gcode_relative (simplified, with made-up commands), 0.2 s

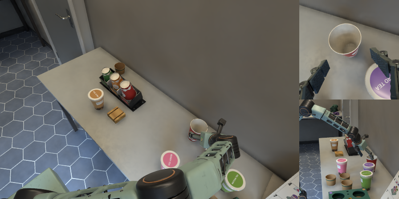R 678 -172 158, 45 35 -82, 61 -79 0, 99. Base. Camera 178 -221 915, 49 40 -78, 69 -72 6

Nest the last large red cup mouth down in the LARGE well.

G91 G1 X5.0 Y4.4 Z-10.1
